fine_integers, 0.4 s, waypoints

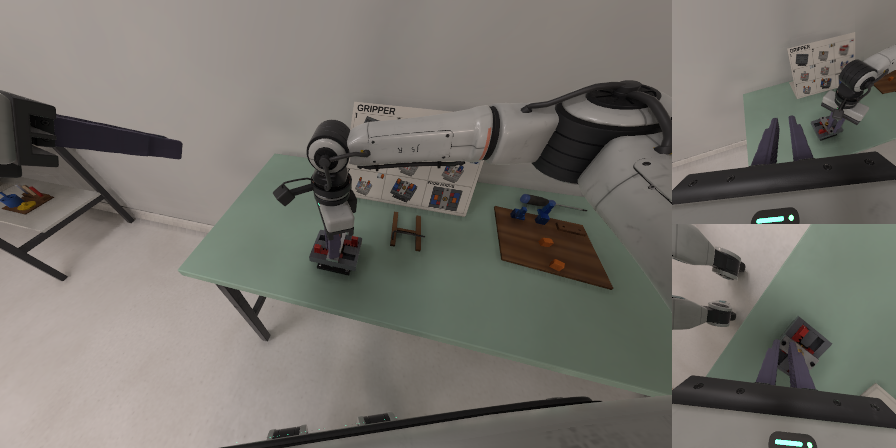R 459 -37 101, 1 0 -100, 99 15 1, 17. L 455 191 377, 69 -43 -58, -53 -85 0, 19. Base. Head -7 48. Camera 149 -9 529, 67 -8 -74, -11 -99 0
45905,-3655,10145,20395,23838,74,1680,45476,19066,37656,24893,-7141,12774,1884,0,0,0,-1144,8309

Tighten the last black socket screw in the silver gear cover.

45935,-3665,10208,8959,30084,119,1680,45478,19067,37647,24881,-7222,12733,1884,0,-1,10,-1129,8310
